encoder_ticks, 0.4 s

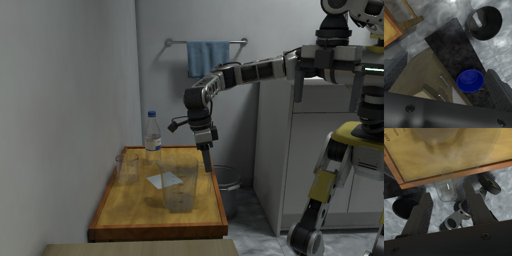R joints 68 57 -73 84 -92 91 70, 459 -330 134, -12 13 -98, -70 -71 -1, 46. L joints 108 8 -82 76 -74 104 -108, 438 -15 378, 0 0 -100, 0 100 0, 110. Torso joints 275. Camera 1140 230 539, -70 -64 -31, -68 74 0
2822,2700,1221,3007,1003,3079,2842,46,3281,2137,1109,2917,1204,3227,815,110,275

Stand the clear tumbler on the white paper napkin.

2889,2726,1246,3037,1005,3156,2850,46,3281,2137,1110,2917,1204,3227,816,110,275
